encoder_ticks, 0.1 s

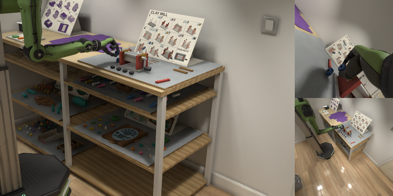R joints -5 -3 99 -14 -24, 564 -148 80, 69 -21 -69, 72 29 63, 12, tips 15 28 124, 15 66 125, 7 43 66, -10 41 58. Torso joints 818. Base. Camera -656 -1830 652, 61 70 -38, 76 -65 3
1992,2011,3180,1887,1772,12,15,28,124,15,66,125,7,43,66,-10,41,58,818,0,0,2048

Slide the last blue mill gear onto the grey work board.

1991,2012,3247,1686,1739,0,16,35,122,16,59,124,7,44,64,-10,41,58,818,0,0,2048
